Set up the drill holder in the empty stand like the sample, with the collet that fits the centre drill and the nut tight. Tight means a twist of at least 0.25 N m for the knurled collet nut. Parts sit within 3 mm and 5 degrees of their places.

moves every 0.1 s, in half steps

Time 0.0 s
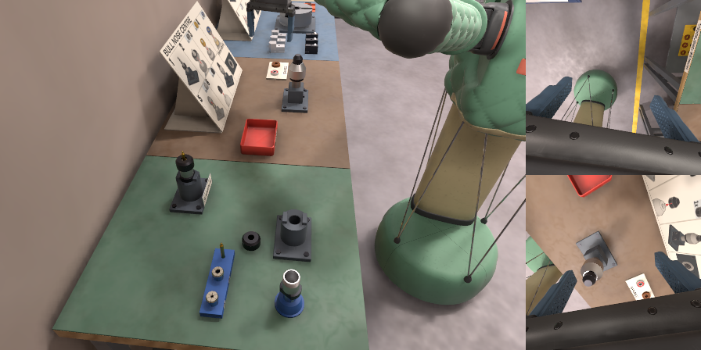C543 R506610520502600498406503535110e565556409 L631585360499600500407499537110e748572334

R502496502 L504498501
R499498492
R494500479
R489502459
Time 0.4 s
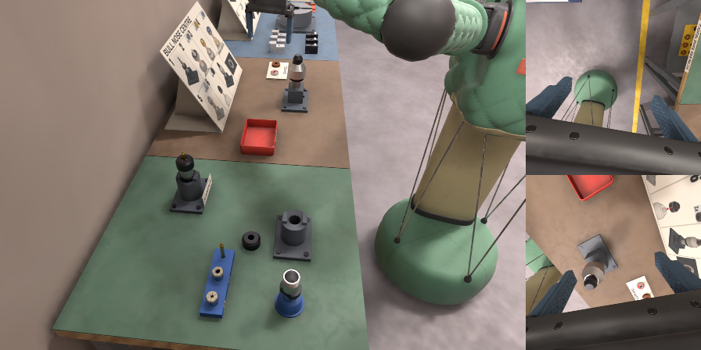C543 R504610516502600498406503535110e567557408 L631585360499600500407499537110e748572334

R481504440500502500500
R475508425
R472510420500502500500 L502496502
R471510418
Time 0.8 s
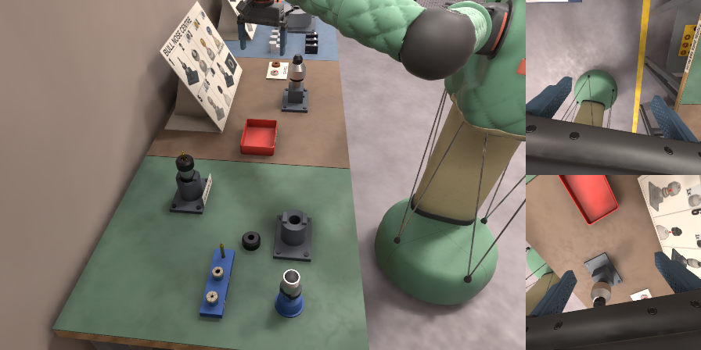C543 R499613500502600498407503537110e574562401 L631585360499600501407499537110e748572334

R469510414498504502500
R469510414
R468508412498502500500e539524471
R471508416500502500500
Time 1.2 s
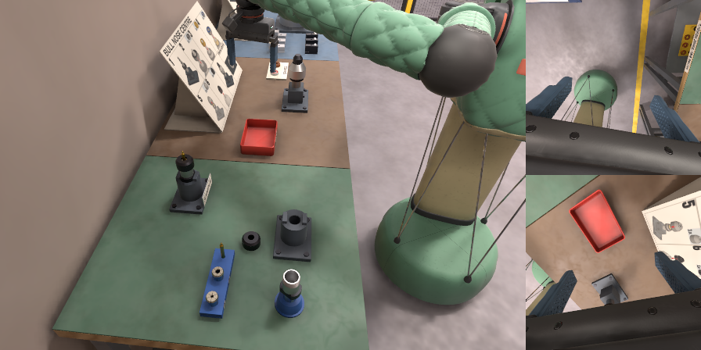C543 R491616481502600498408503539110e581567395 L631585360499600500407499537110e748572334

R468510412500502500500
R468510412
R469510414498502500500
R469510416498504502500
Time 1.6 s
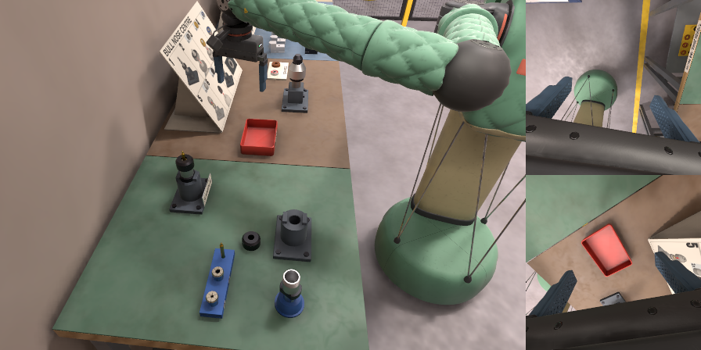C543 R484619462502600498409503540110e587572391 L631585360499600500407499537110e748572334

R469510416
R471508414498502500500
R469508414
R470508420500502500500
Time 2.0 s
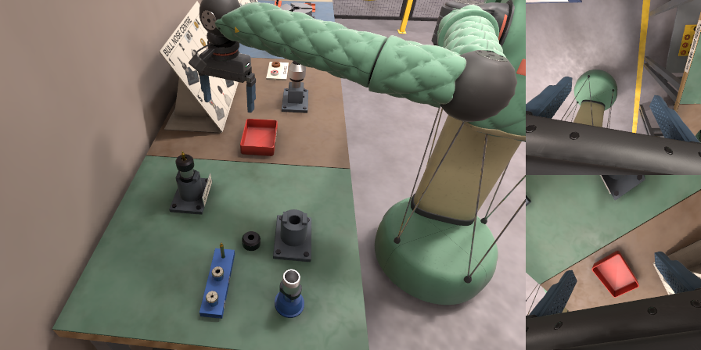C543 R477621443502600498409503542110e590576389 L631585360499600500407499537110e748572334

R475508429
R481506440498502502500e502510498
R486502456
R493496473
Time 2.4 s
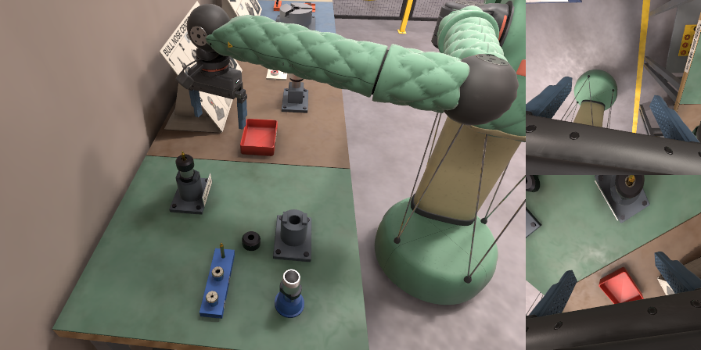C543 R472623431502600498410502543110e591577388 L631585360499600500407499537110e747572334

hold
R502496500500500500500
hold
hold
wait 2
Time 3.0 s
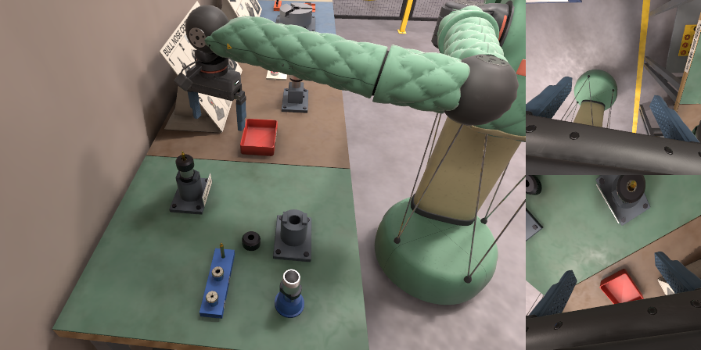C543 R472623430502600498410502543110e591577388 L631585360499600500407499537110e748572334

R505492503
hold
R505494503
hold
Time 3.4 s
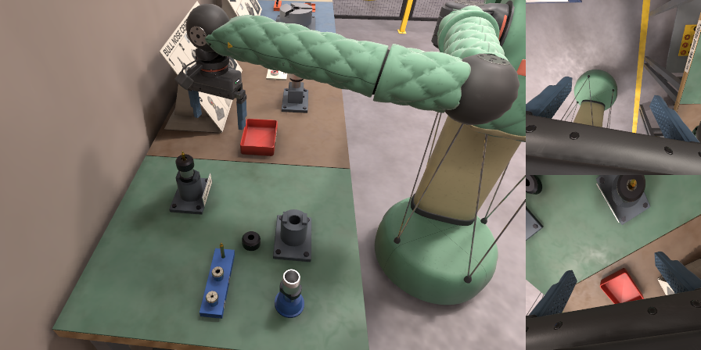C543 R472623430502600498410502543110e591577388 L631585360499600500407499537110e748572334

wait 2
Re498488502
Re503462506
Re506446509
Re502442514
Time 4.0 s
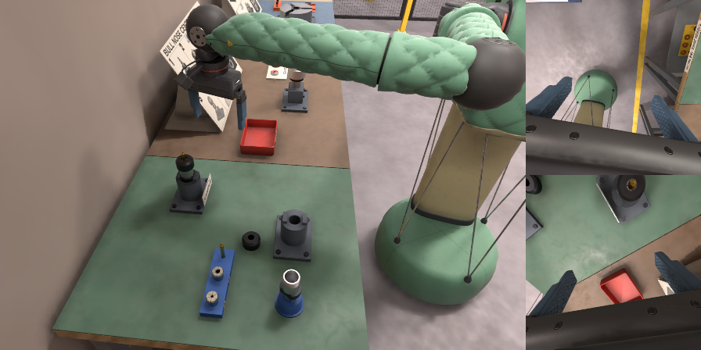C543 R472623430502600498410503543110e592568389 L631585360499600500407499537110e748571334

Re501440516
R502494502e499442518
Re498444521 L502498502
Re496452521
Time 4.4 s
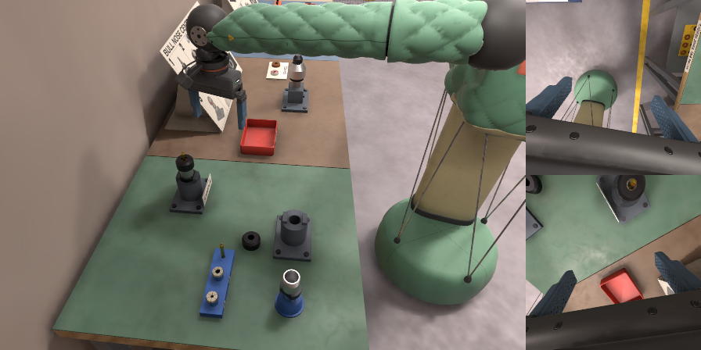C543 R472623430502600498410503543110e593553394 L631585360499600500407499537110e748572334

Re496450523
Re493448528
Re489450530
R506496499e494464521
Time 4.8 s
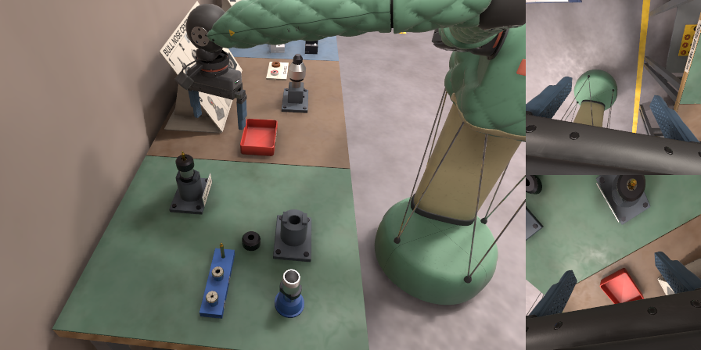C543 R472623430502600498410503543110e593539400 L631585360499600500407499537110e748572334

R514498487e505488503
R526504475500498500500e518508487
R540508462500494500500
R549510455500494500500
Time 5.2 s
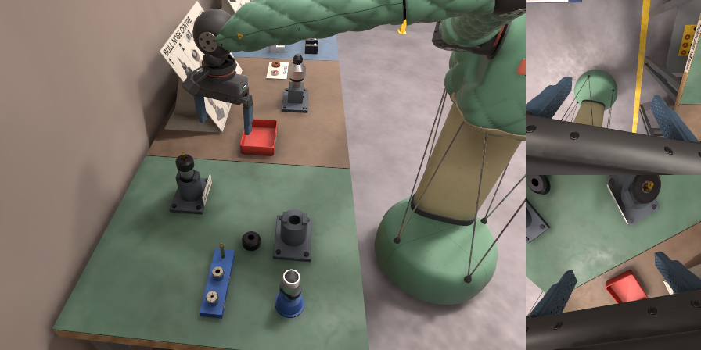C543 R477624425502600498409503541110e598536400 L631585360499600501407499537110e748572334

R556512447500494500500
R557514445500492500500e547510477
R557512445500492500500e544498486
R557510445500494500500e548506483
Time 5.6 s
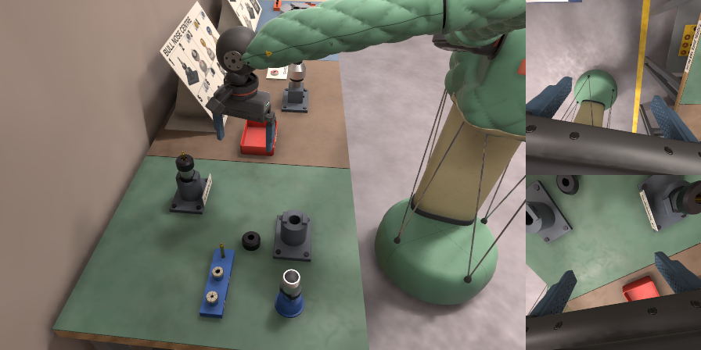C543 R489628413502600498407502536110e609535396 L631585360499600501407499537110e747571334

R557512443500494500500e547516479
R559516441500492500500e541496491
R559514443500492500500e530470509
R557512445498492500500e526470512
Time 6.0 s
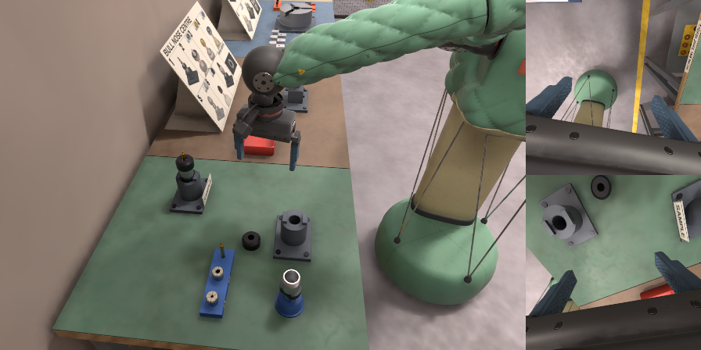C543 R501632400502600498405502531110e620531396 L631585360499600501407499537110e747571334

R552510450498494500500e524492500
R543508458500496500500e516492501
R533506466500496500500e503490506
R524504477
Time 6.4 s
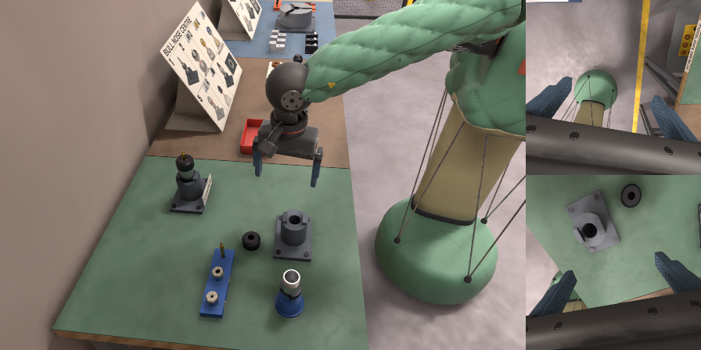C543 R510635391501600498404502528110e625525398 L631585360499600501407499537110e747572334

hold
hold
hold
hold
hold
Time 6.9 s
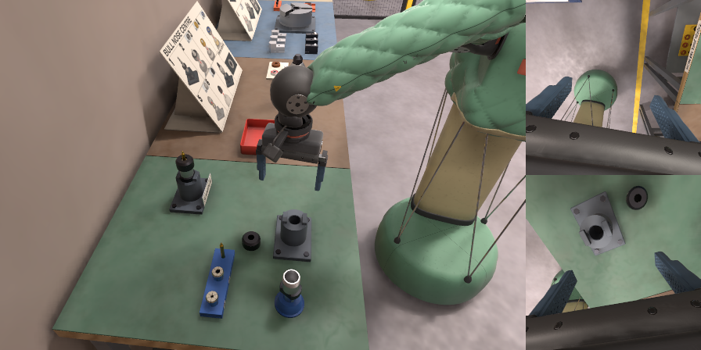C543 R511635389502600498404502527110e627525398 L631585360499600500407499537110e747571334

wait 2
R500498500
hold
R502496502
hold
R502496498500498500500
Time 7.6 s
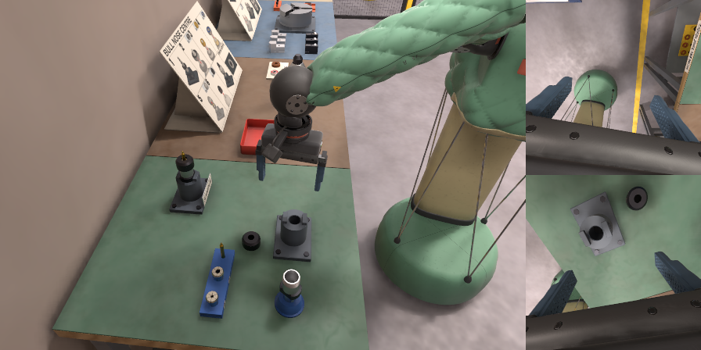C543 R511635389502600498404502527110e626525398 L631585360499600501407499537110e747571334

R497496484
R494496468
R491496451500498500500e481530485
R489498437500496500500e472526489
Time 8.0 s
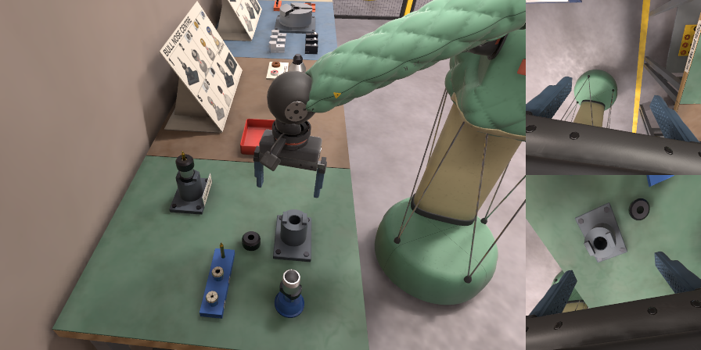C543 R509635382502600498403502526110e625527397 L631585360499600500407499537110e747572334

R487498427500496500500e468528489
R487498425498496500500e469536485
R488498431498496500500e470542481
R488496441e473540483
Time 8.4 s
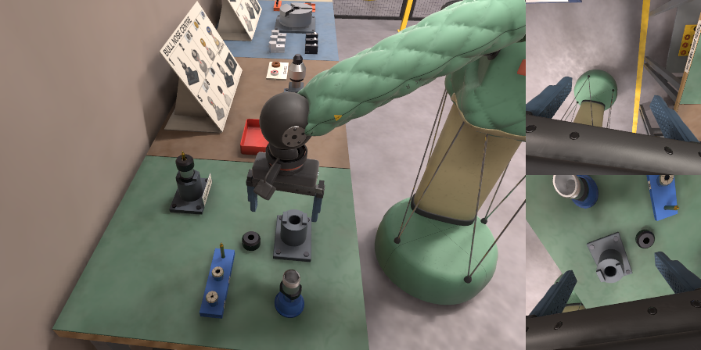C543 R506635366502600498403503523110e621531395 L631585360499600500407499537110e747571334

R492496455500498500500
R495496472
hold
hold
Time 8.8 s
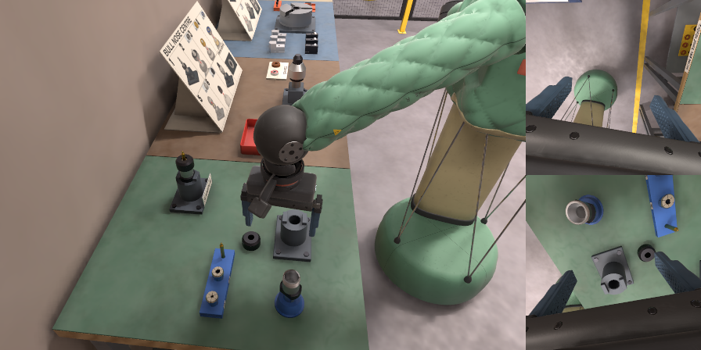C543 R504635359503600499403503522110e619534394 L631585360499600500407499537110e747571334

hold
hold
R502496500
hold
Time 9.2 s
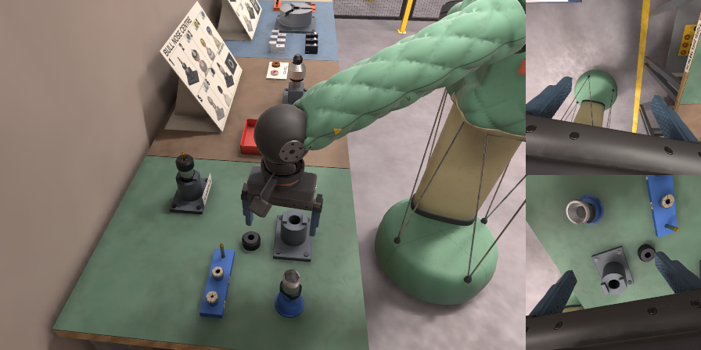C543 R504635359503600498403503522110e619534394 L631585360499600500407499537110e747571334

hold
R504498499498494500500
R505498495498486500493
R504498489500480502500
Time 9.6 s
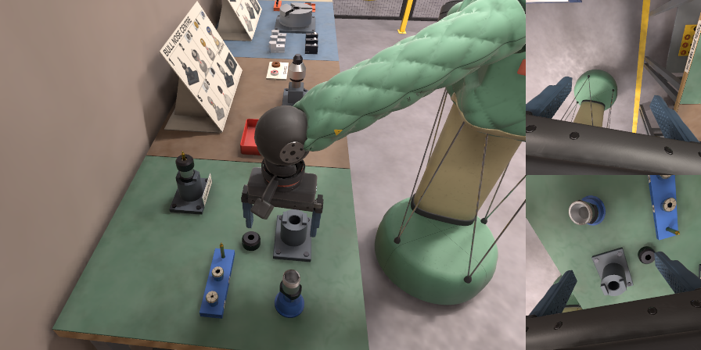C543 R505636358503600498402503517110e619534394 L631585360499600500407499537110e747571334

R505500485500476502487
R507504481500472500500
R507504481500468500494e477516498
R507504481500466500500e475514498
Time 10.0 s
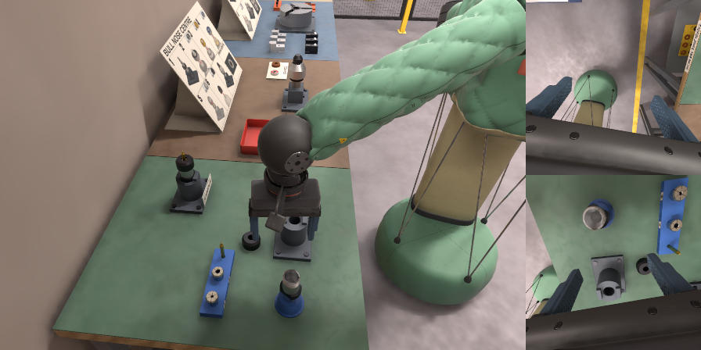C543 R505637354502600499400502496091e618534395 L631585360499600501407499537110e747572334

R507500481500466500494
R506500479500468500500
R504502479500468500494
R506504479498466500500e485532486
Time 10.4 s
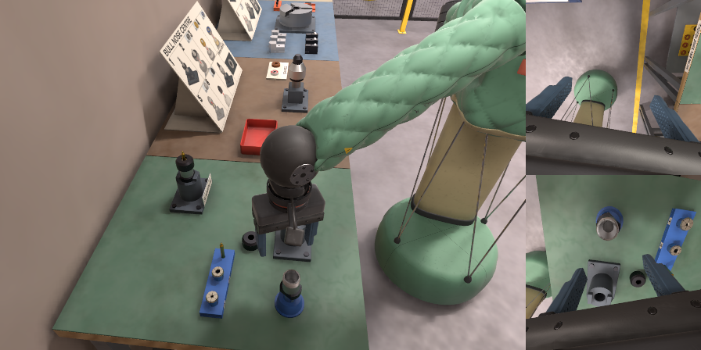C543 R505638349503600500404503471079e616534395 L631585360499600500407499537110e747571334

R506504479498466500494e494542479
R509504480500468500500e491540481
R508502478500468500494
R506500479500466500500
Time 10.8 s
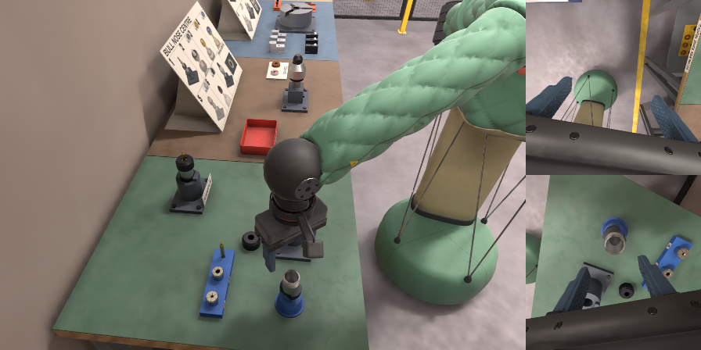C543 R506640343503600500415503448067e616537393 L631585360499600501407499537110e747571334

R507502481500466500495
R505504483500470500500e485536486
R505502485498474500500
R506502487500480500500
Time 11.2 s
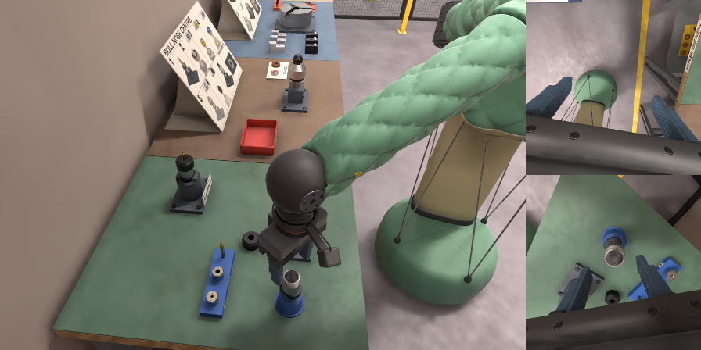C543 R507641339503600501429503430062e615538392 L631585360499600500407499537110e747571334

R505500491500484500500
hold
R502496502498498500497
R502496502500500500497
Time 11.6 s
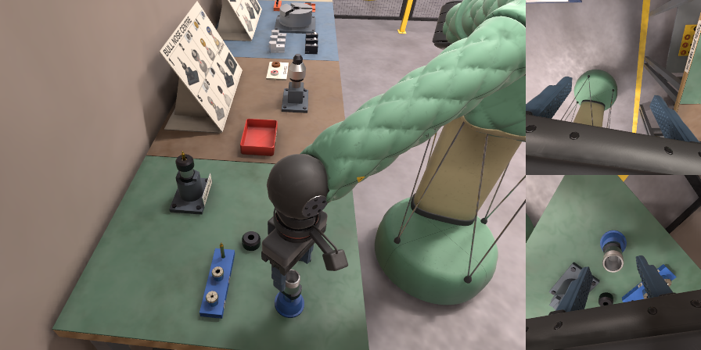C543 R507642337503600501434503425062e615539393 L631585360499600500407499537110e747571334

hold
R502496502
hold
hold
hold
